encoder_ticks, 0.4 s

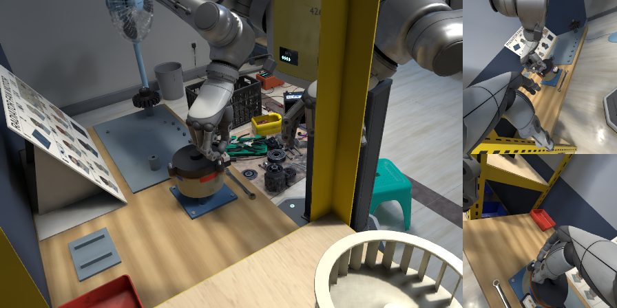R joints 111 32 -91 108 -110 68 -86, 516 86 126, 0 0 -100, 97 23 0, 0, tips 18 40 122, 20 60 124, 7 47 73, -11 45 65. L joints 117 107 -117 130 -65 44 162, 411 268 187, -1 0 -100, -61 79 0, 104, tips 9 10 133, 26 -112 134, 7 -112 135, -11 -43 71. Torso joints 660. Base. Camera 901 583 553, -53 -63 -56, -72 69 -8
3312,2416,1010,3278,797,2825,1069,0,18,40,122,20,60,124,7,47,73,-11,45,65,3379,3265,722,3532,1304,2543,3889,104,9,10,133,26,-112,134,7,-112,135,-11,-43,71,660,0,0,2048

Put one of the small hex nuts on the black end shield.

3307,2413,1006,3278,789,2824,1074,0,18,44,121,20,56,122,7,48,72,-11,45,65,3379,3265,722,3532,1304,2543,3889,103,8,10,133,26,-112,134,7,-113,135,-11,-43,71,660,0,0,2048
